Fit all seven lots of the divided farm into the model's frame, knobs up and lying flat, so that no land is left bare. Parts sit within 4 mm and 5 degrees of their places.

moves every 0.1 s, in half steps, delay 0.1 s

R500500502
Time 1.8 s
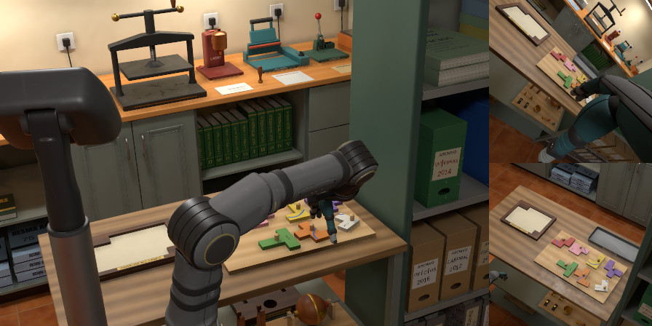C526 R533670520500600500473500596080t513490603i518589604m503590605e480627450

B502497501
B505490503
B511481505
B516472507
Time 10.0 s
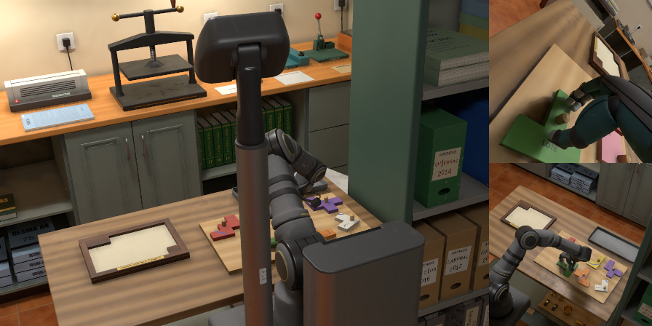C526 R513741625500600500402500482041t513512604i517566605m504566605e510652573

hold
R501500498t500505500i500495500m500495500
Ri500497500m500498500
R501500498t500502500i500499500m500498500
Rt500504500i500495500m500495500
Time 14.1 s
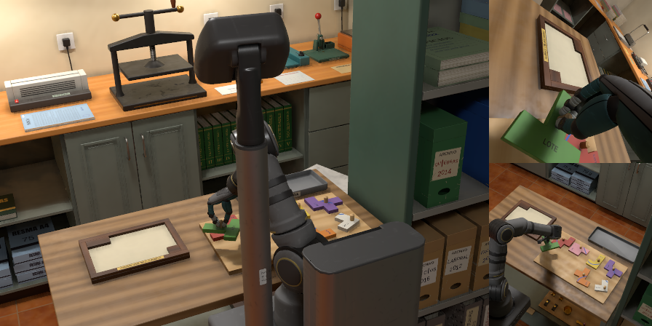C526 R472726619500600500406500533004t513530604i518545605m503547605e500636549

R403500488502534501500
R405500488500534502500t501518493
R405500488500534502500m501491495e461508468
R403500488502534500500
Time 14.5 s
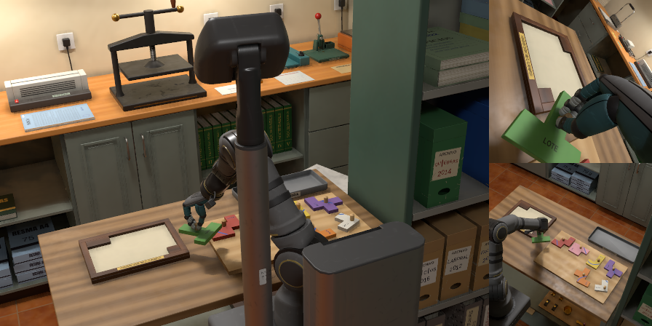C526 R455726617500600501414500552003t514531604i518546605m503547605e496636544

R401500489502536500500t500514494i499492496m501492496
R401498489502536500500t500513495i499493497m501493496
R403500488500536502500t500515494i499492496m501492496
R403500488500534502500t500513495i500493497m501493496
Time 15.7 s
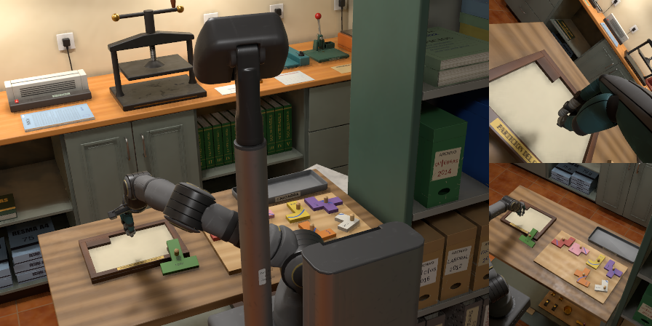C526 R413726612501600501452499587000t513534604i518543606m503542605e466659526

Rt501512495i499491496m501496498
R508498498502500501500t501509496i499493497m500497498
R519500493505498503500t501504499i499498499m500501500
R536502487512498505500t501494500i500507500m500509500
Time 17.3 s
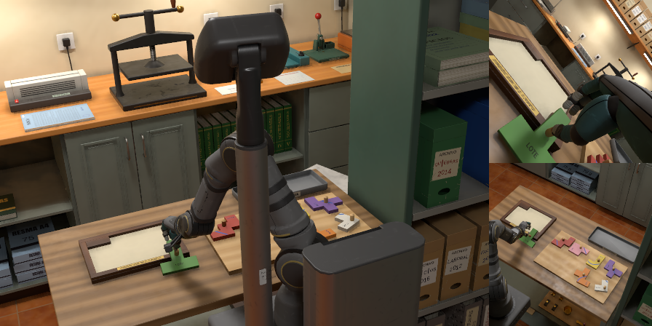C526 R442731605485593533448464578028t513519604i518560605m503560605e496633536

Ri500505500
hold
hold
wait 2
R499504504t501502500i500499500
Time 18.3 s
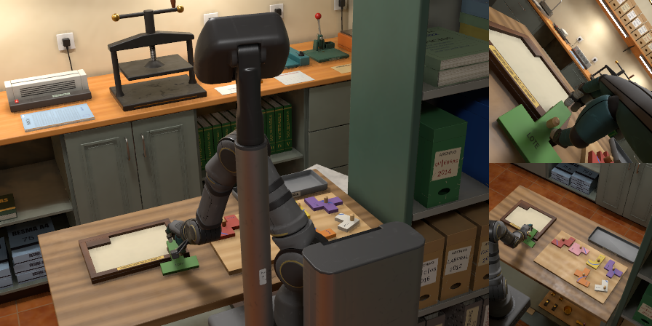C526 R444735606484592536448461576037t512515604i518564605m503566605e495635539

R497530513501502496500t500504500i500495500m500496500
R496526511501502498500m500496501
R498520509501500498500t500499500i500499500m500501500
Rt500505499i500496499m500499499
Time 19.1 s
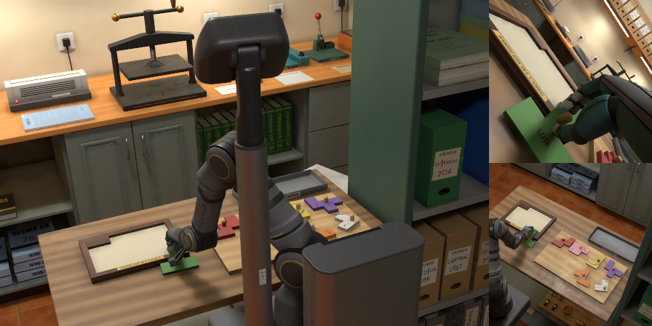C526 R443741608487592537448462576024t513522604i518557605m503560605e489639542

Rt500496500m500499500
Rt499500501i500498501m500496500
Ri500497501m500495500
Ri500495500m500495500
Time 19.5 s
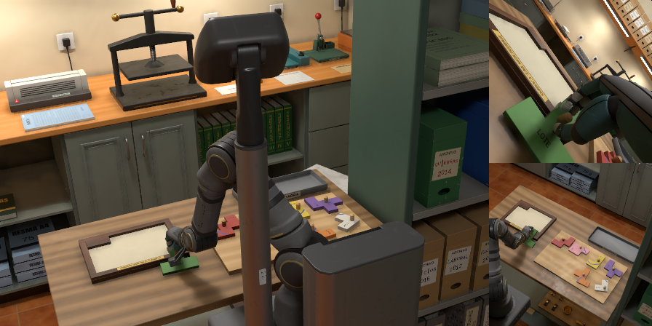C526 R443741608487592537448462576020t513523604i518555605m503557605e489639542

Rt500504500i500494500m500495500
Rt500504500i500494500m500495500
Ri500494500m500495500
Rt500502500i500493499m500495500
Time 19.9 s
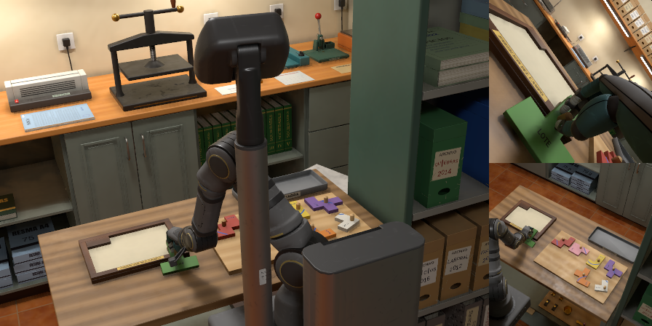C526 R443741608487592537448462576009t513528604i518549606m503551605e489639542

Rt500499500i500498499m500495500
R502500501t500501500i500498499m500499500
Rt501506498i499496499m500500499
Rt501509498m500500499
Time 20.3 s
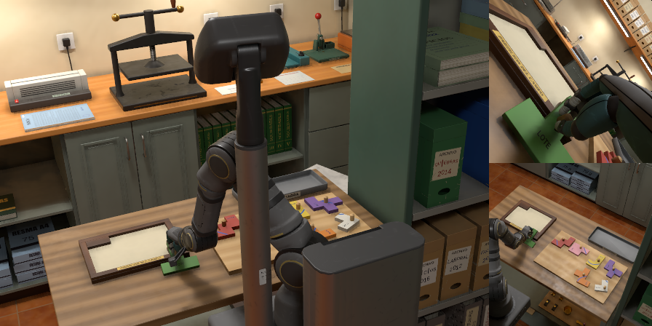C526 R443741608487592537448462576008t512527605i518547605m503548606e489639542

Rt501507498
Rm500498499
Rt501505499
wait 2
R500498502496500499500
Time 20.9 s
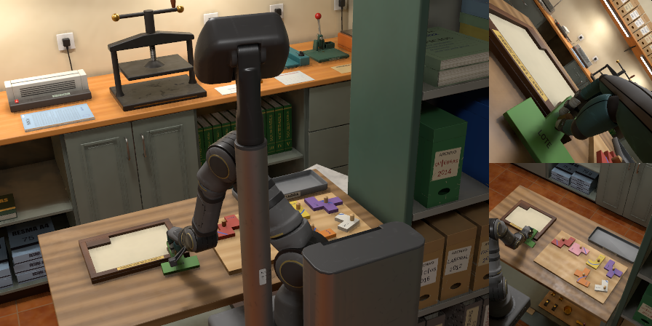C526 R443741608487592537448462576006t513528605i517546606m503548605e489639542

R500496502493500498500
R499492504488498495500
R499490506484498494500
R500488508482498492500
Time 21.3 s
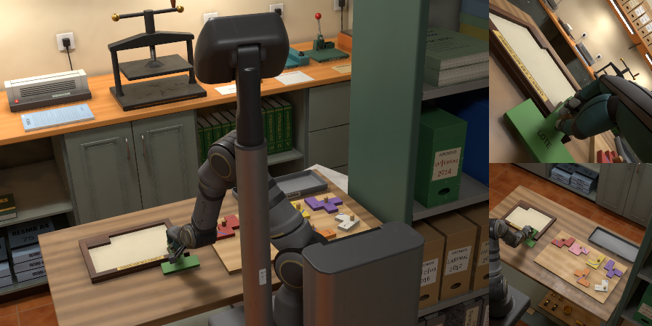C526 R443740608489594533446466577006t513528605i517546606m503548605e490639542

R499486506482498492500
R499488506484498492500
R499488504488498495500t500506498i500495498
R501492504493498498500
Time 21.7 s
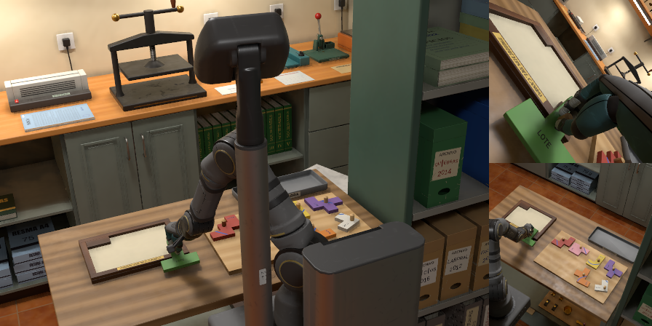C526 R443738609493597523444477580006t513528605i517546606m503548605e492637541

hold
hold
hold
R494496499496500499500t501507498
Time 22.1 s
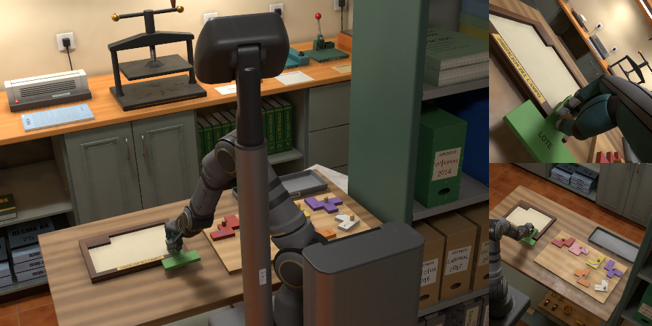C526 R443738609493598521443479580006t512528604i518545606m503548605e493636541

R483492498489500496500
R470488497483502496500
R458486498478502495500
R451488501476500495500
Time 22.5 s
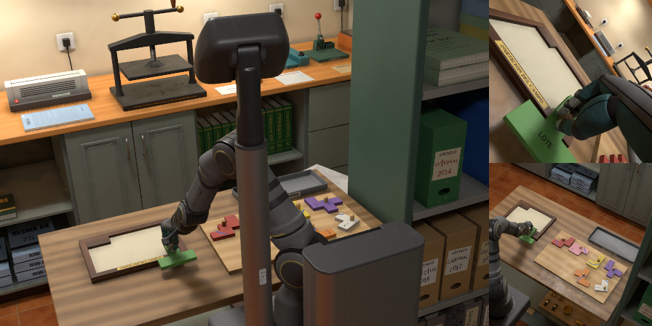C526 R439737609495599515444485581006t512528604i518545606m503548605e492637540

R445490503476500495500
R444496505478500495500t501507498
R444498505483500496500
R442500508
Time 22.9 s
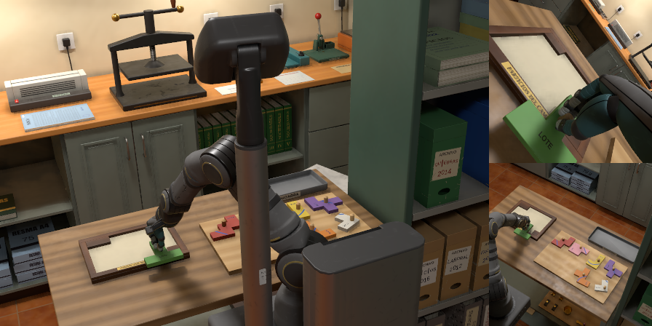C526 R430735609498600501444498583006t512528604i518545606m503548605e485640538

R440500508
R438500507
R438500507
R436500507
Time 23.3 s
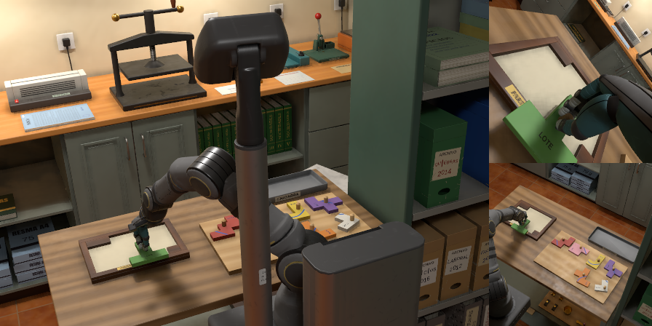C526 R419736610499600498443501582006t512528604i518545605m503548605e478646538

R436500507
R435500505
R437500505
R440504506
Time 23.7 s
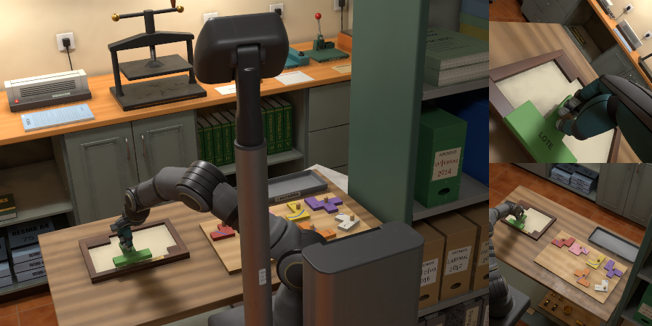C526 R408736611499600498444501583006t512528604i518545605m503548605e472654538

R442508506
R451512503
R461512501
hold
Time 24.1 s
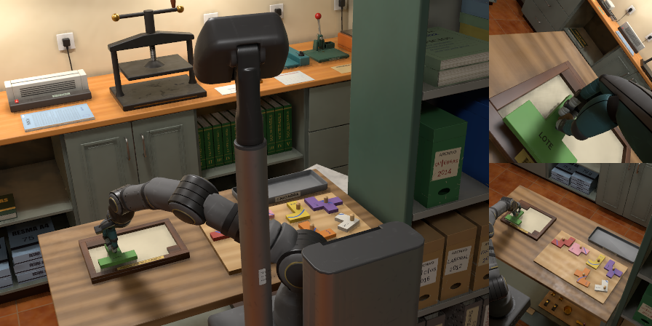C526 R398738611499600498444501583006t512528604i518545605m503548605e467662539

hold
hold
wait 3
R500500502500502500500
R501504504502506500500
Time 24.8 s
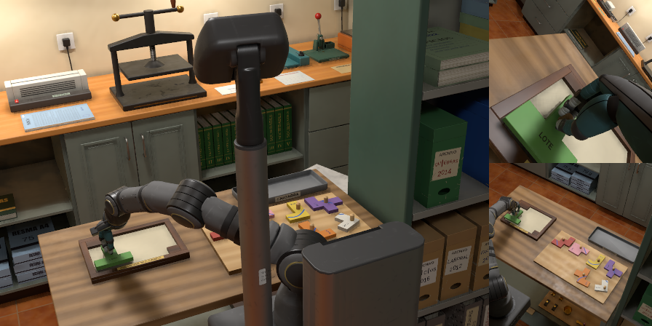C526 R396738611499600498444501583006t512528604i518545605m503548605e466665540

R503506503
R502508501
R502508500500502500500
R502508500
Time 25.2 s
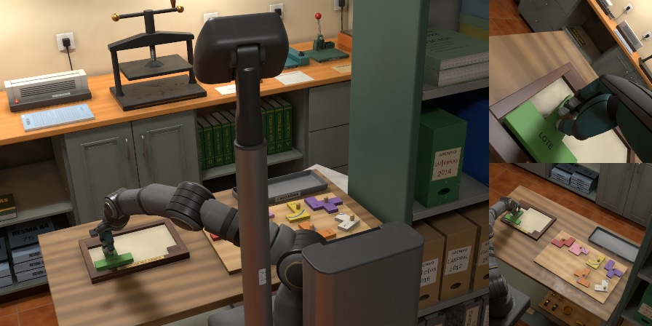C526 R396740612499600499446500584006t512528604i518545605m503548605e465666539

R502508500
R502508500
R502508500
hold
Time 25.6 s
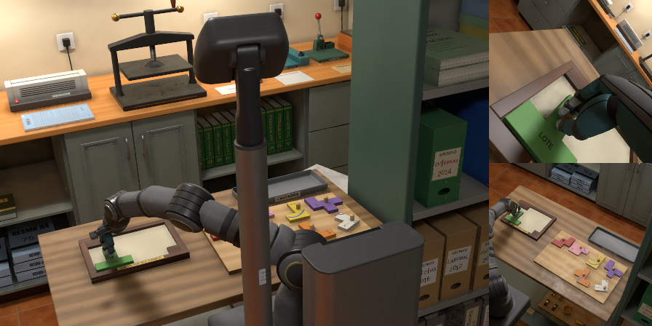C526 R396741612499600499446501584006t512528604i518545605m503548605e465667539

hold
hold
R500500500
R500502498
hold
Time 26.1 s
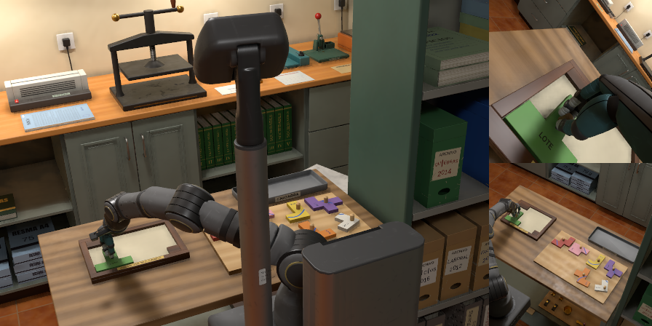C526 R396742611499600499446501584006t512528604i518545605m503548605e465667539

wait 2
Rt501506498i500497499
Rt500502500i500499500m500499500
Rt500499500i500501500m500501500
R502502501t500498500i500501500
Rt500498500i500502500m500502500
R502500501t500497500i500503500m500503500
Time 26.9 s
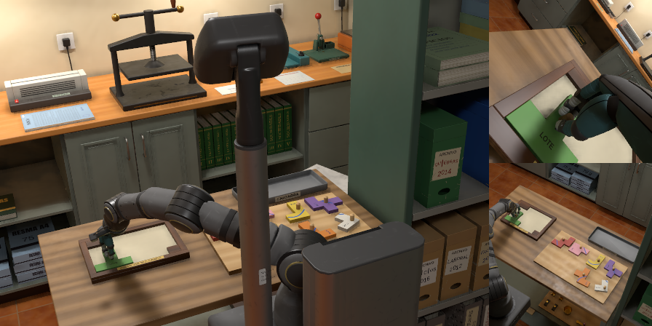C526 R396742611499600499446501584008t512527604i518546606m503550605e465668539

Rt500495500i500508500m500506500
Rt500489500i500517499m500511500
Rt501486500i500518500m500514500
Rt501490500
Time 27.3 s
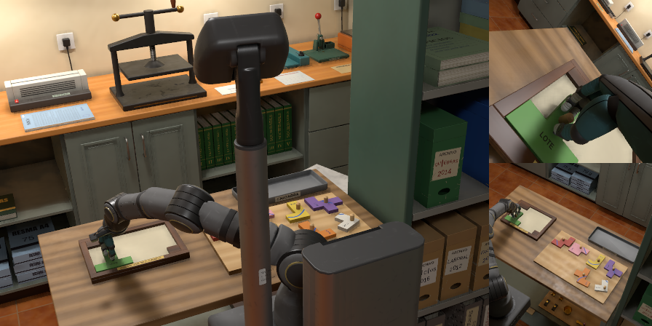C526 R396742611499600499446501584025t512520604i518557605m503558605e465668539

hold
hold
hold
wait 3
R500480502
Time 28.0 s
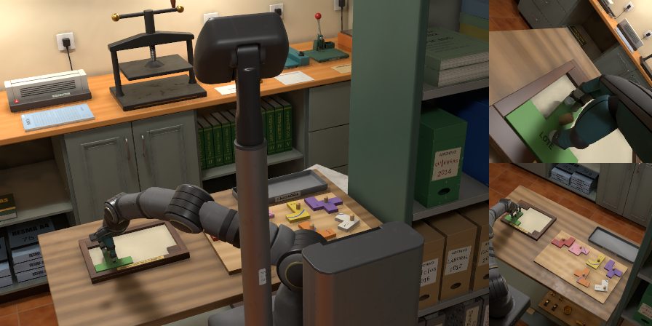C526 R396742611499600499446501584042t513512604i518567606m503566605e465668539

R504460501500498500500
R516438506500494500500
R534430514500490500500
R560444529500484500500
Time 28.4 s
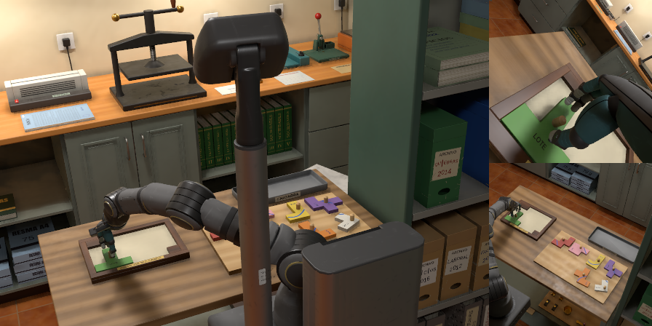C526 R397737611499600499445501584042t513512604i518567606m503566605e466664539

R584466540500482500500e550436527
R598486547500480500500
R602494549500480500500
R604498549500478500500
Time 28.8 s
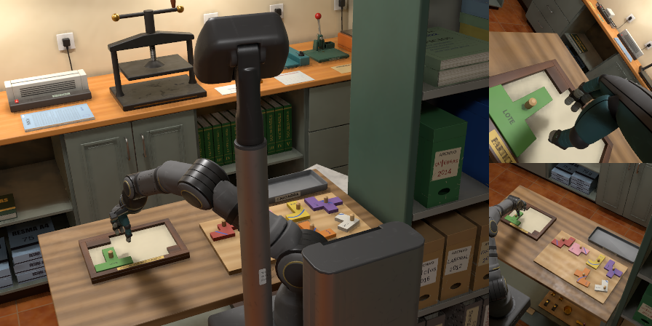C526 R409730617499600499437500578042t513512604i518567606m503566605e474654543

R604498549500478500500
R604498549500478500500
R602496549500478500500
R602498549500478500500
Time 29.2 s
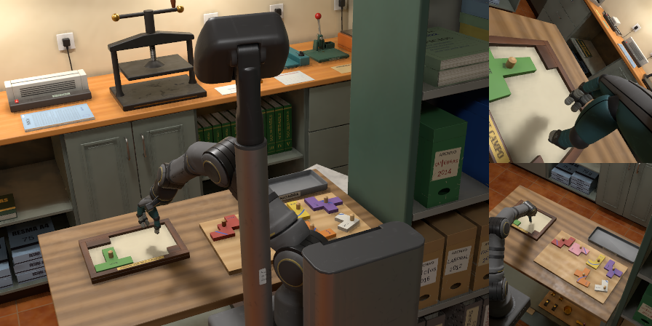C526 R427730625499600499428500569042t513512604i518567606m503566605e487646553

R604498549500478500500
R604498549500480500500
R604498549500480500500
R602500548500478500500e549508533
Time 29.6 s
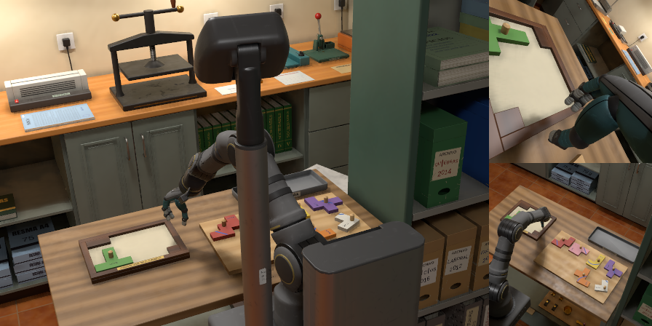C526 R444730634499600500420500560042t513512604i518567606m503566605e499644561

R602500548500478500500
R602500548500478500500
R602498548500480500500
R602500548500480500500
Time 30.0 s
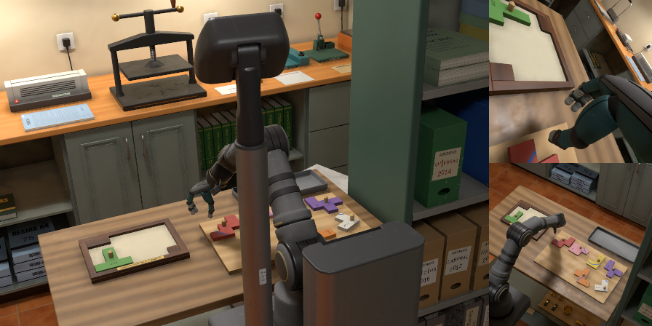C526 R462730642500600500413500549042t513512604i518567606m503566605e508646567

R602500548500480500500
R602500548500478500500
R602500548500478500500
R602500549500480500500
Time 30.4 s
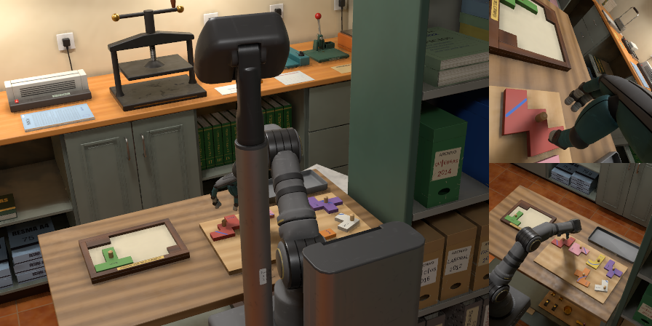C526 R479730650500600500407500537042t513512604i518567606m503566605e515651573

R598504548500480500500
R577514537500486500500
R549524523
R523522511
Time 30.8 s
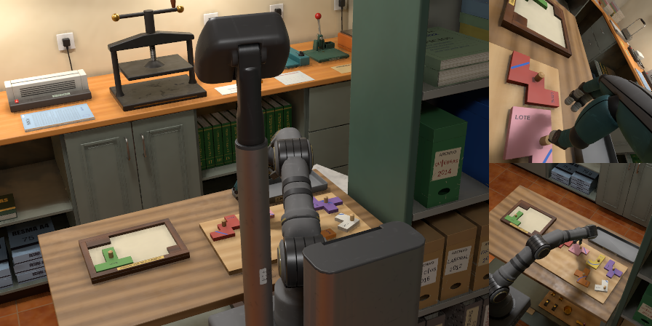C526 R496730658499600500404500526042t513512604i518567606m503566605e523661580

R510512506
hold
hold
hold
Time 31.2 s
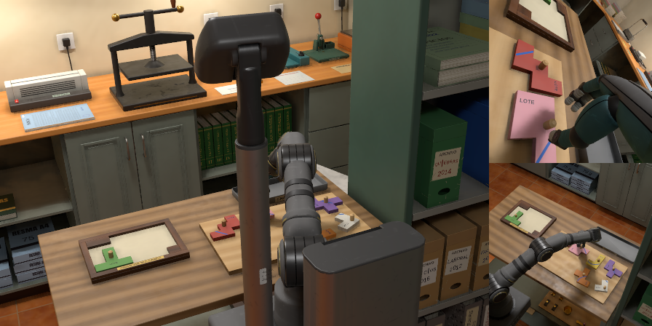C526 R499733660500600500403500525042t513512604i518567606m503566605e524664582

R500504498t500501500i500499500
R501510496t500503500i500497500m500497500
R501518496500498500500t500504500i500498500m500499500
R503526495t500506499i500496499m501498499
R501530498t500504500i500495500m500496500
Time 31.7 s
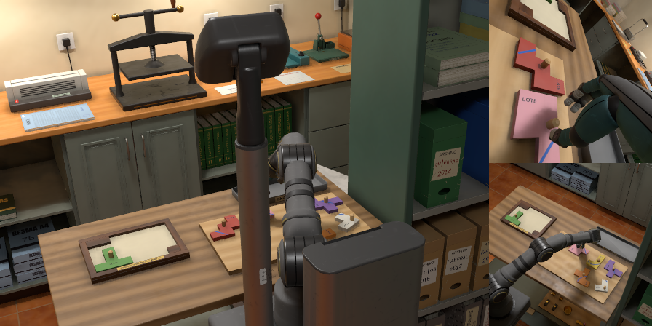C526 R499735659500600500403500525037t513515604i518565606m503565605e524664582

R501532498t500502500i500498500m500498500
R502526500t500504500i500496500m500498500
R500520500t500502500m500497500
Rt500502500m500499500
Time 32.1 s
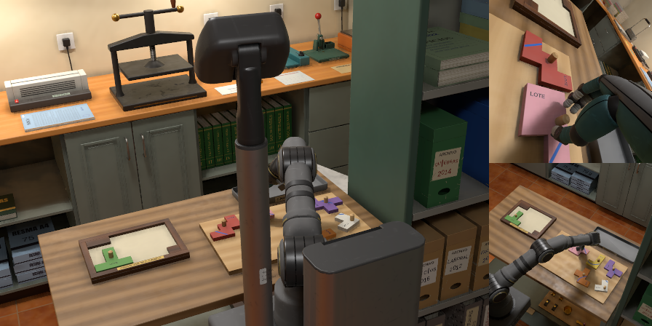C526 R499740659500600500403500525029t513519604i518561605m503562605e524666582

Ri500499500m500499500
Rt500501500i500499500
R502500500t500504500i500497500m500498500
Ri500496500m500495500
Ri500496500
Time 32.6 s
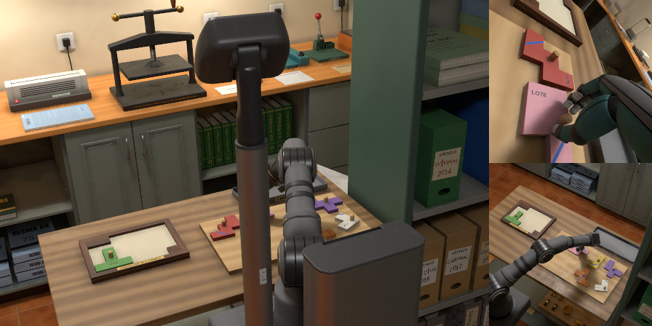C526 R499741659500600500403500525026t513521604i518558605m503560605e524667583

Rt499503500i500496500m500495500
Rt499503500i500496500m500495500
Rt500503500i500496500m500495500
Rt500503500i500496500m500495500
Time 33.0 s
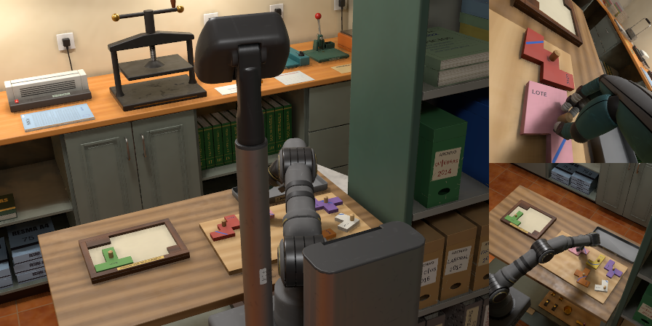C526 R499741659500600500403500525016t513525604i518553605m503554605e524667583

Rt500504500i500495500m500495500
Ri500495500m500495500
Rt500504500i500495500m500495500
Rt500499500m500500499
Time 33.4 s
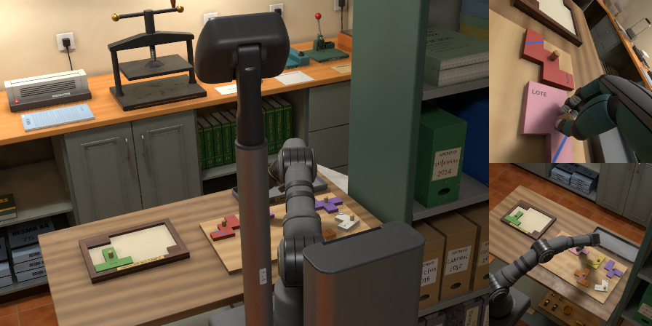C526 R499741659500600500403500525008t513528604i518548605m503549606e524667583

Rt500504499i499498499m500499499
R500500500t501508497i499497498m500498498
Rt501507498i499498499
Rm500497499
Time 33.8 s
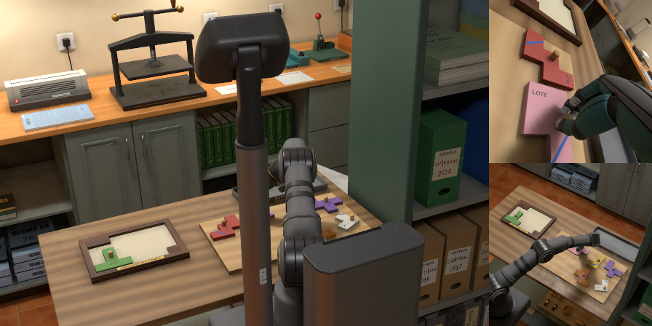C526 R499741659500600500403500525006t513529604i518547605m503548605e524667583

Rt500505499i500497499
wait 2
R500496500
R500492500
R500486500
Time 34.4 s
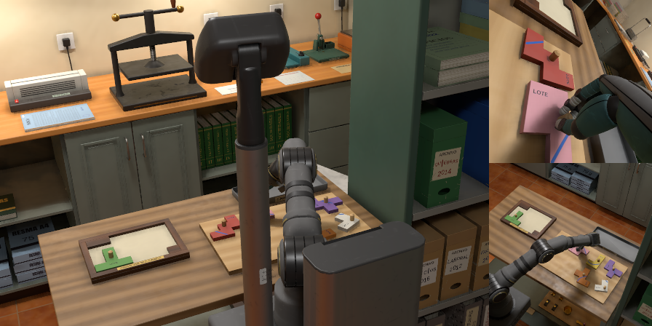C526 R499741659500600500403500525006t513529604i518546605m503548605e524667583

R502482500
R502482500
R502486500
hold
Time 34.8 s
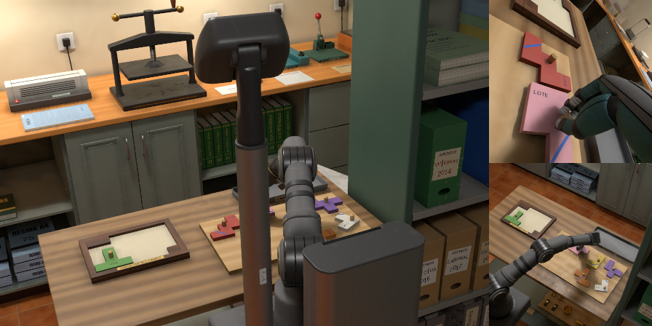C526 R499739659500600500403500525006t513529604i518546605m503548605e524665582

R500496500
hold
hold
hold
R500498500
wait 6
